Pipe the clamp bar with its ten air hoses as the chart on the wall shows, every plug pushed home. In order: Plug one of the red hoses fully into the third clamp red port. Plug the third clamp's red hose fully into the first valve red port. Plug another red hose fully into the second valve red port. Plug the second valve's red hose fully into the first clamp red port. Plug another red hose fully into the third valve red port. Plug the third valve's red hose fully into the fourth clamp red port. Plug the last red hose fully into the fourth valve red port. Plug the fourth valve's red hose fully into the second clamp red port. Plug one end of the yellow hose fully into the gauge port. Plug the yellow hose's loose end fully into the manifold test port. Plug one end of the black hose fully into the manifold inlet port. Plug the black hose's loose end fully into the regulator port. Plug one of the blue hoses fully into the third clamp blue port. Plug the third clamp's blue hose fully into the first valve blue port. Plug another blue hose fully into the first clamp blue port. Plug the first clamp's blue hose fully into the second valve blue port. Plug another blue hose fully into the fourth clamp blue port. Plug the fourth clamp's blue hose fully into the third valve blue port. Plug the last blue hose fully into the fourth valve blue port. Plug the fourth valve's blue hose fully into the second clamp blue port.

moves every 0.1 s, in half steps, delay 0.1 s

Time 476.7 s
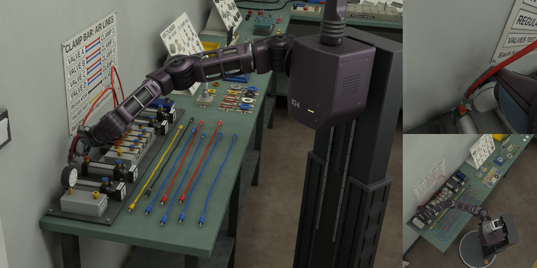C527 R411704605455586476453500588000t513532604i514546605m506537560r492534553l482533548e490642635

R503514499t502524489i504478489m500500497r500500498
R503518499t502523490i504479490r500500498l500500498
R503524499t502521490i504480490m500500497r500500498l500500498
R502528501t501520491i503481491r500500498
R502532501t501519492i503482492m500500498r500501498l500501498
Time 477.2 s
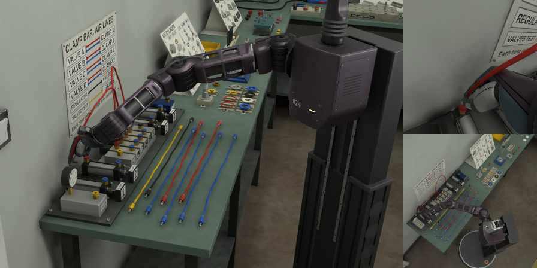C527 R411704606454586476453500588000t515532604i514546605m506537556r492534550l482533545e491643634

R501536498t500520491i503481491m500500498
R501538498t500522490i503479490
R500536496t498523490i502478489m500501498r500501499l500501499
R500536496t498525488i503476487
hold
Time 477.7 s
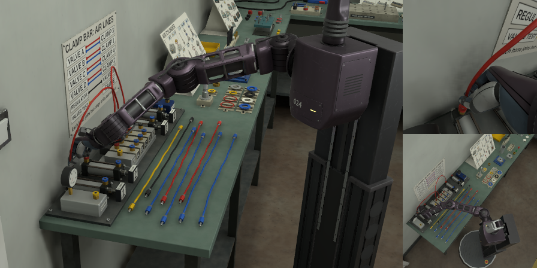C527 R411705606454585476453499588000t519532604i514546605m506538553r492535548l482534543e491644633

Rr499501499l500501500
R502528497
R503516495
R500506496
R502498497
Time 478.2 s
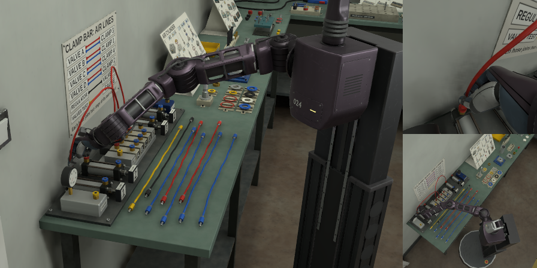C527 R411705606454586476453499588000t518532604i514546604m506538552r491536547l482535543e491643634

R503494495t498524488i504478488
hold
R504496498t499523490i504480490
Rt499522490
Ri504481491
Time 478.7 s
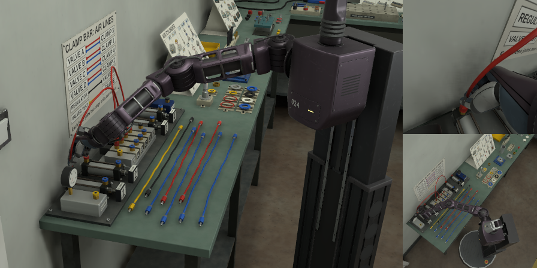C527 R411704606455586477453500588000t516532604i514546604m506538552r491536547l482535543e491642635

Rt500521491
Rt499514494i503487494m500500502r500500501l500500501
Rt497502499i500499499m500499506r500499503l500499502
Rt497494500i499507500r500498507l501498506
Rt498493500i498509501m500498507l500499504
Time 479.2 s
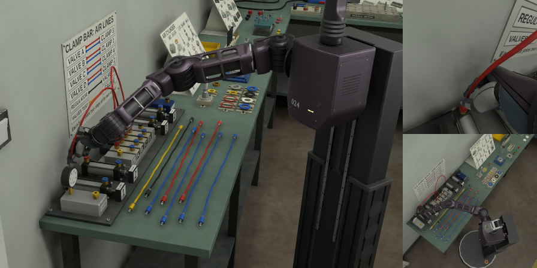C527 R410704605455586476453500588000t514530604i514548604m506537557r491535550l482534545e491642635

Rt498492500i498509501m500500505
Rt499496501i499504501m500499503l500500501
Rt499499500i499500500m500501502r500500502
hold
Rt500501500i500499500l500500501
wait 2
R503500499l501500501
hold
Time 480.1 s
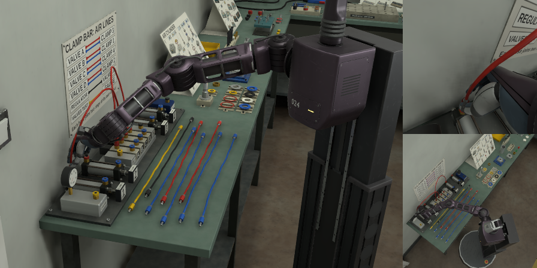C527 R411704606456586476453500588009t512524605i513555605m506537563r491534556l481534549e491642635

R504500498
Rl500499500
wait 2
R504492500t500505500i500495500
R504488500
R503490502t500505500i501494500
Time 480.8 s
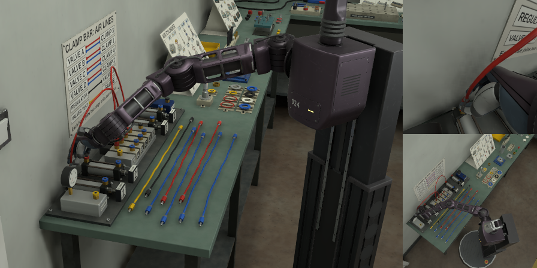C527 R411704605455586476453500588006t513526605i513552606m506537563r491534556l482533550e490642635

Rt501504499i501495499
Rt502516494i503484494m500500498r500500498l501500499
Rt503526488i505476487m500500497l501500498
R503502499t503526488i505475487r500500497
R504506500t503527487i505475486m500500497l501500498
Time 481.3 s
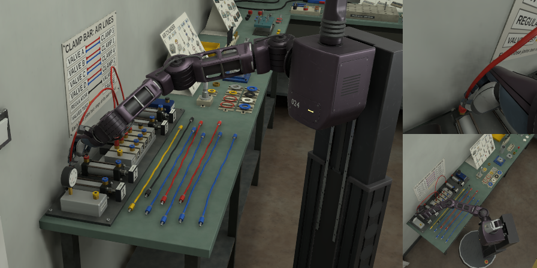C527 R411704606456586476453500588000t513531604i514546605m506537561r491534554l482533549e490642635

R504510500r500500498l501500498
R503516499t503526488i505476487m500500497r500500498
R502520501t503524489i505477488r500500498l500500498
R503526499t502522490i504479489m500500497r500500498l500500498
R500530500t502521491i504480490r500500498
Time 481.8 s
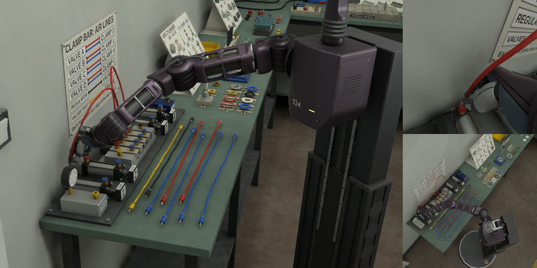C527 R411704606455586476453500588000t513531604i514546605m506537557r492533551l483533546e491643635

R501534498i504480491m500500498r500500498l500501498
R501538498m500500498r500501498
R499540497i504479490m500500498
R499536497r500501499l500501499
R499530497i504481491m500501499r500501499
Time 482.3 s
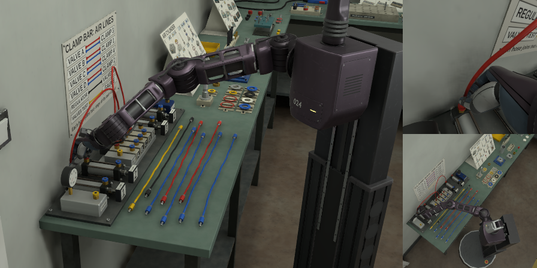C527 R411706606454586476453499588000t518531604i514545605m506537554r492534549l482534544e491644634

Rt497521491i503482491
hold
hold
hold
Rt496524490i502480490r500501499l500501500
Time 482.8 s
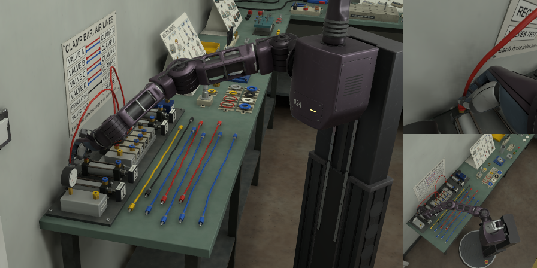C527 R411707606454585476453499588000t519530604i516545604m506538553r492535548l482534543e491644633

R499522495t496523490
R499510495i502481490
R498502496t497522491i503481491
R499496497i503482491
R502496497t498521491
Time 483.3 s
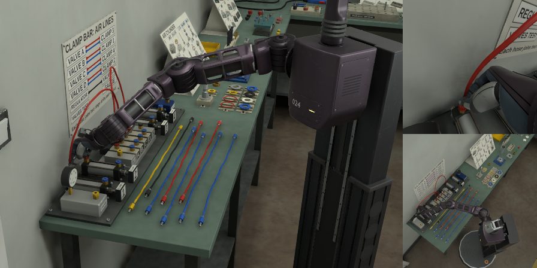C527 R411706606455586476453500588000t517530604i514545604m506538553r492536547l482535543e491643635

R502496497
R501494498
R501486498
R501484498
R503486499
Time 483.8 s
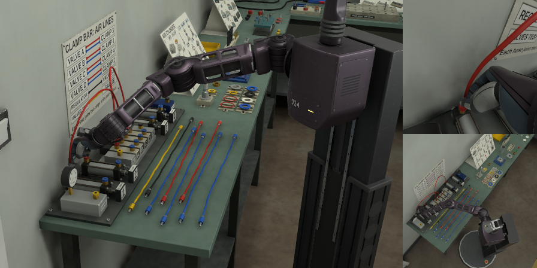C527 R410705606456587477453500588000t515530604i514546605m506538553r492536547l482535543e491643635

hold
hold
hold
hold
Rt501521492i504482492
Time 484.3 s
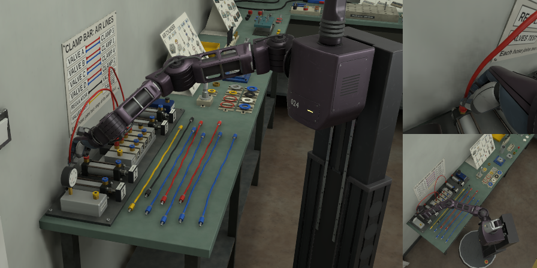C527 R410705606456587476453500588000t514530604i514546605m506538553r492536547l482535543e491642635

R508490502t500514494i502488495m500500501r500500501l500500501
R515484506t499503498i500500499m499499504r500499503l501498503e495484516
R520478510t498494500i499508500m499499505r500498507l500498504
R524482507t499493500i499510500m500499507r500499504l501498506
R526496499499498497500t500492501
R550504486497498493500t500496501i499504501m500499503r500500502
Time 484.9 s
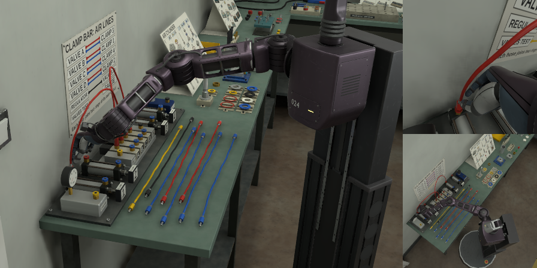C527 R414701607455586476453500588007t512525604i513553605m505537559r492534553l482533548e490639640

R582506472493496491500t500499500m500500502r500499502l500500501e500482535
R605510460487492487500r500500502e498466531
R614518456483492481500i500499500r500500502e498470522
R617522456481492477500
R618522454479492473500
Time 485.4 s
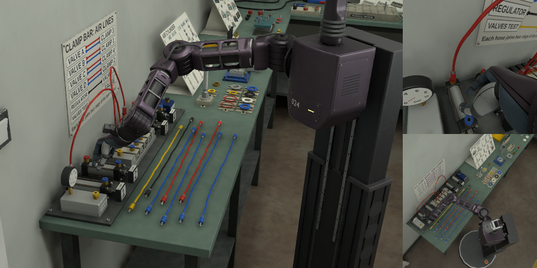C527 R436704598466588466449513585010t512523604i512556606m506537562r492534555l482533550e490633648

R619520457475496471500e502490520
R622516459474500469500e502492513
R623510466472506465500e504494521
R621508472470514461500
R607508484472526458500
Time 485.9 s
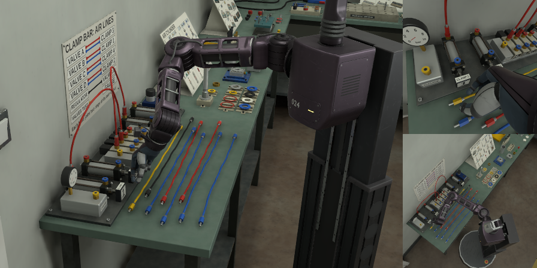C527 R466708588487584446457544579010t512523604i512555606m506537562r492534556l482533550e491633652

R588506497474538457500
R560508508479548457500
R536510517482552459500
R519512523487556460500
R508512526492556463500
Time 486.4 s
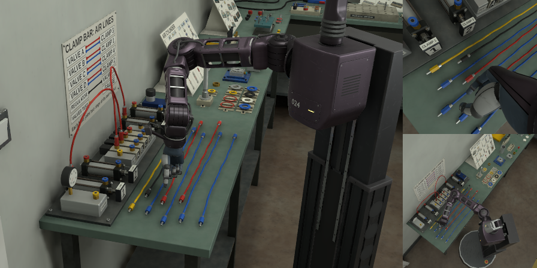C527 R483710589492575434506566575010t512523604i512555606m506537562r492534556l482533550e494636660

R503514527494554464500
R500514528494554464500
R499514525495554462500
R500514523494552459500
R500512519491550460500
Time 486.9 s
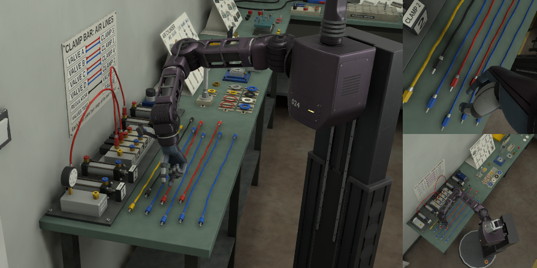C527 R483713596485575436560559554010t512523604i512555606m506537562r492534556l482533550e496639666

R500510516489548461500
R500508512487548460500
R501508510487546460500
R500506504485546459500
R497506501482546459500
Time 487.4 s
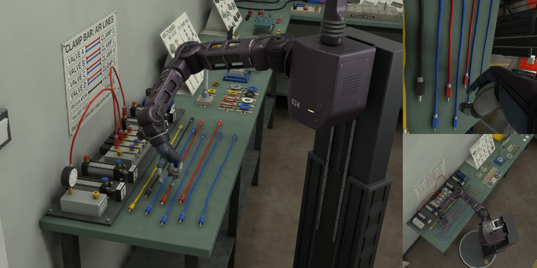C527 R482716600485574434593534516010t512523604i512555606m506537562r492534556l482533550e499643671

R496508500479542462500
R494514499480538467500
R494524499482528475500
R497532498489520484500
R498524499493510491500
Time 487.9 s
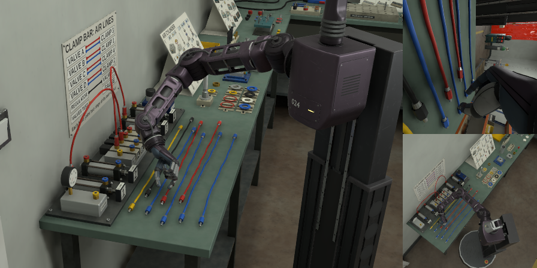C527 R480720599483568428598505482010t512523604i512555606m506537562r492534556l482533550e502650671

hold
R503500499
hold
hold
R505510496
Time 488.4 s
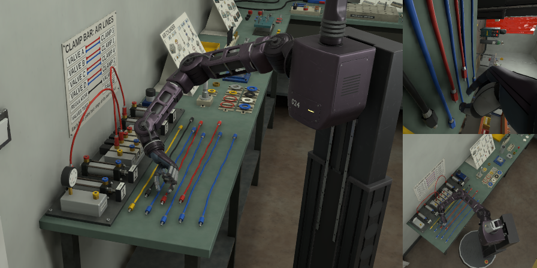C527 R480722599483567428598502479010t512523604i512555606m506537562r492534556l482533550e502651671

R506522494
R506528494
R505526496
R504520498
R501514498
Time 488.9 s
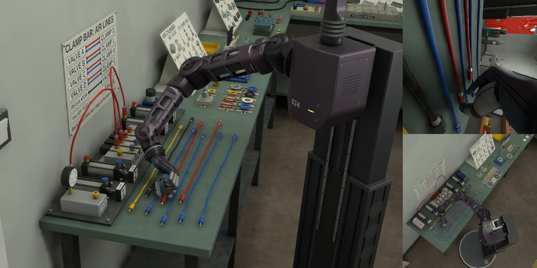C527 R481728598483567427598503479010t512523604i512555606m506537562r492534556l482533550e503655668

hold
hold
hold
R502502501t500504500i501494500
R501504503
Rt500504500i501493499
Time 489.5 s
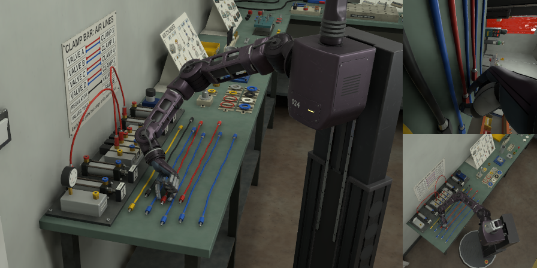C527 R481729598483567427598502479008t512525604i512555606m506537562r492534556l482533550e503656667

Rt500504500i501491499
R500498500t500504500i501491499
R500492500t501506498i502490497
R501480498t503522491i505477489m500500498r500500498l500500498
R501472498t504530485i506472484m500500497
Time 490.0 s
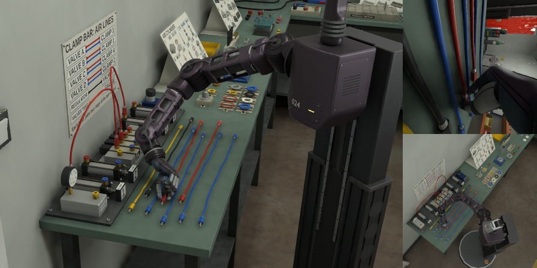C527 R481728599483567427598502479004t513527605i513549606m506537562r492534556l482533550e503655668

R503478499t502523490i504481491r500500497l501500498
Rt502519492i503484493m500500497l501501498
Rr500500498
Rt501518493m500500497r500500498l500500498
hold
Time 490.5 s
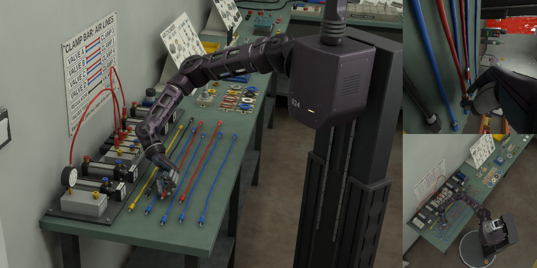C527 R481725599483567428598503479002t513529604i513549605m506537558r492534552l483534547e503653670

Rm500500497r500500498l500500498
Rr500500498l501499500
hold
R501498498
hold
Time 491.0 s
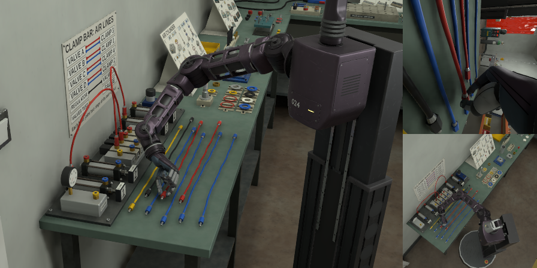C527 R481725599483567428598503479002t513529604i513549605m506537555r492534550l483532546e503653670

hold
hold
hold
hold
hold
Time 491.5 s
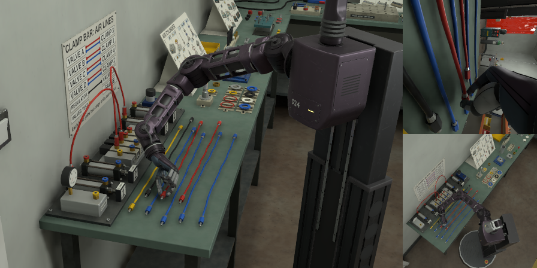C527 R481725599483567428598503479002t513529604i513549605m506537555r492534550l483532546e503653670

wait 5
R501494498506494510500
R501486498510488522500
R503484499514482536500
R504486500517478545500
R504488500517478550500
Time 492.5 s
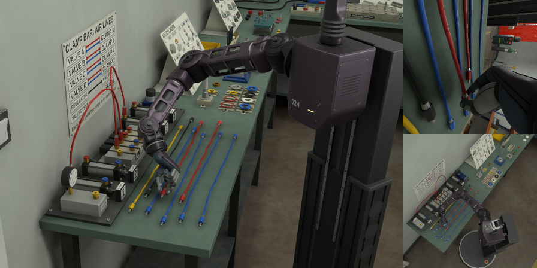C527 R480722599476568431596526492002t513529604i513549605m506537555r492534550l483532546e502647672

R504490500516478551500
R503490502513480549500
R504490505509482547500
R505492508508484545500e502476513
R505494508507486544500
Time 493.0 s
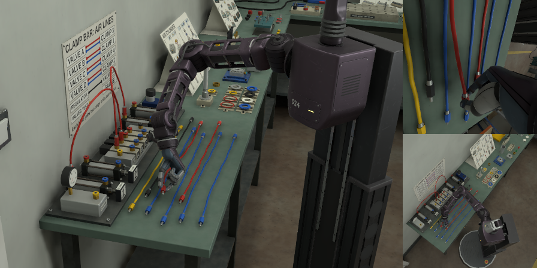C527 R481720600459562433577563511002t513529604i513549605m506537555r492534550l483532546e502640676

R505492508504488540500
R506492510501490538500
R505492515502492536500
R506492517502494536500
R505490519500494535500
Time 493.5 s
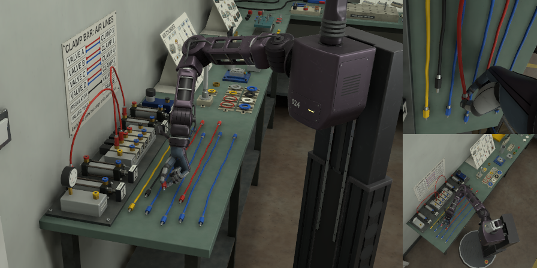C527 R481718603446547430551584518002t513529604i513549605m506537555r492534550l483532546e505639681

R506488525499496537500
R507482535502498536500
R509480540503500534500e537500540
R507482532504500528500e540512538
R504486525505500519500e541518533
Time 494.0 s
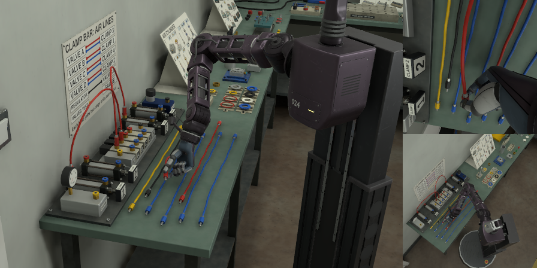C527 R482713611436531430525595520002t513529604i513549605m506537555r492534550l483532546e513641690

R501490522506500513500e536516529
R502490520506500510500e534514525
R503490518507500509500e532514521
R500490519508498510500e530510520
R500490519510498511500e531512518
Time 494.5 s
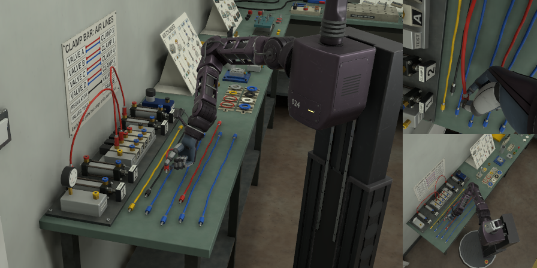C527 R482711617434530431516595526002t513529604i513549605m506537555r492534550l483532546e521644696

R501490522512498512500e533512519
R503488527516496512500e537512520
R503484530520492514500e542512523
R501482538524488519500e553514524
R499480544529486522500e567526524
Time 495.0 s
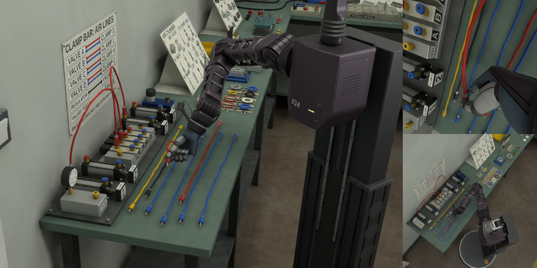C527 R483707625435532431503592540002t513529604i513549605m506537555r492534550l483532546e531647701

R498478546535484523500e574534521
R498478543538482522500e580544515
R497480540536482521500e581550504
R496484537535482519500e585560495
R497486533534480518500e584564485
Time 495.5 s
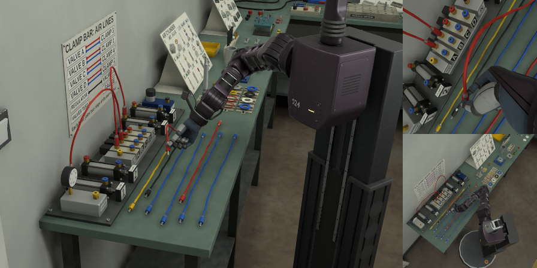C527 R482703636439542432479573564002t513529604i513549605m506537555r492534550l483532546e551658704

R495486527532480517500e578566474
R495486527532482517500e572566466
R496488526531482514500e565568457
R496488526531482514500e560566450
R495488525531482514500e552562445
